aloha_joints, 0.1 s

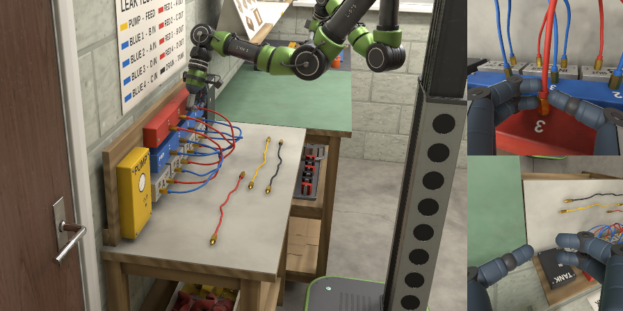R joints 44 -13 138 -2 -101 -136, 327 -380 1145, 23 38 -90, -16 92 35, 25, tips 0 -22 130, 12 20 131, -12 20 130. L joints -13 26 75 -26 -97 -86, 636 108 1054, 8 -26 -96, 12 96 -25, 6, tips 0 11 127, 12 -11 131, -12 -13 131. Torso joints 836. Base. Camera 192 1701 1614, 18 -90 -40, -98 -20 2
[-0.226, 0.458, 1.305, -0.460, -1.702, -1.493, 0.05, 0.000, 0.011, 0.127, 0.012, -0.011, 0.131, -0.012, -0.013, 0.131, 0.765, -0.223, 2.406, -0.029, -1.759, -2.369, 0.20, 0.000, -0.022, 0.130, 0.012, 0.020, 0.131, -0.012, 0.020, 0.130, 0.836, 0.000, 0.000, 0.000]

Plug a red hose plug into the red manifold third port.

[-0.221, 0.490, 1.252, -0.457, -1.680, -1.486, 0.00, 0.000, 0.000, 0.121, 0.012, 0.000, 0.124, -0.012, -0.001, 0.125, 0.759, -0.219, 2.401, -0.033, -1.759, -2.364, 0.20, 0.000, -0.022, 0.129, 0.012, 0.021, 0.130, -0.012, 0.021, 0.130, 0.836, 0.000, 0.000, 0.000]
